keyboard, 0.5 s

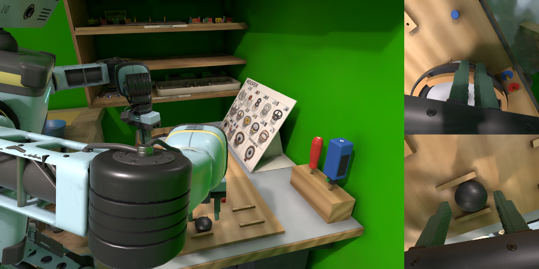R -9 455 481, 0 100 1, 100 0 4, 57. L -201 368 728, -1 100 -1, -84 0 54, 9. Base. Camera 505, -1 42 91, 100 3 0

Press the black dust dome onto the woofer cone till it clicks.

R> a1 f15 x14 L> f17 s1 x9
